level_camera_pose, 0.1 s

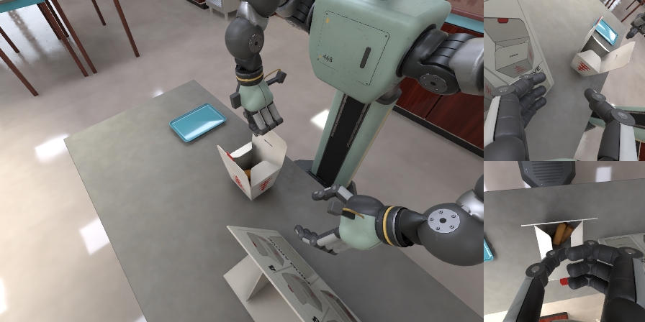R 23 460 466, 12 99 -6, 60 -12 -79, 0, tips 0 0 145, 23 11 108, 0 11 108, -23 11 108. L 131 477 224, -55 70 45, 35 -30 89, 62, tips 0 42 145, 23 -37 147, 0 -37 147, -23 -37 147. Base. Camera 1531, -3 79 62, 100 4 0
R506615367512599494560488421000t500500500i500500500m500500500r500500500 L533619306445570545535470589062t500500500i500500500m500500500r500500500 B500500500

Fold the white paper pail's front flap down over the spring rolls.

R508614369513599490560484422000 L530619309444565551544471585054t500495500i500503500m500503500r500503500
